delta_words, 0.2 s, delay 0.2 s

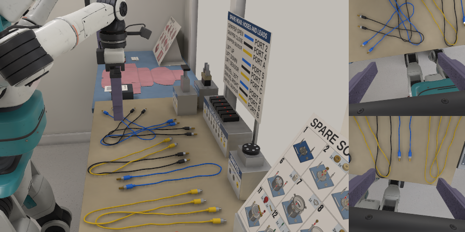R -153 379 858, 0 100 0, 16 0 -99, 128. L -249 290 1186, 1 100 0, 15 0 -99, 127. Base. Camera 1497, 0 43 90, 100 -1 0

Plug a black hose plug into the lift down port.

R right 0 tipaway 0 close 80 L right 6 down 37 away 76 cw 5 tipright 4 close 80
